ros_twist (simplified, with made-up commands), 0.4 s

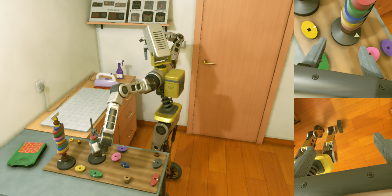R 272 -297 1256, 0 0 -100, 0 -100 0, 110. L 166 677 1002, 57 -32 -76, -49 -87 1, 62. Base. Camera -535 1504 1894, 37 -80 -47, -91 -41 -2

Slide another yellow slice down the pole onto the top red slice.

right_twist: {linear: {x: 0.000, y: 0.000, z: 0.000}, angular: {x: 0.00, y: 0.00, z: 0.00}}
right_gripper: {position: 0.110}
left_twist: {linear: {x: 0.087, y: 0.101, z: -0.171}, angular: {x: 0.01, y: 0.07, z: 1.20}}
left_gripper: {position: 0.062}
cmd_vel: {linear: {x: 0.000, y: 0.000}, angular: {z: 0.000}}
